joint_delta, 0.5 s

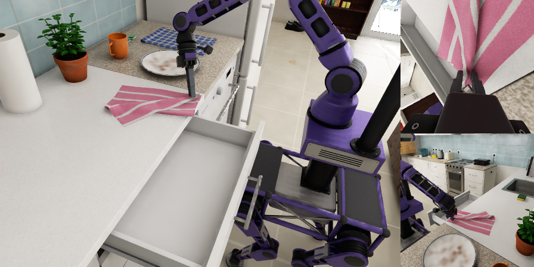R joints 14 42 26 86 14 73 -33, 500 145 933, -34 46 -82, 49 -67 -57, 17. Torso joints 66. Camera 191 965 1462, 24 -74 -63, -93 -35 6

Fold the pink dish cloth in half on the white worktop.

R502493501493501514503505
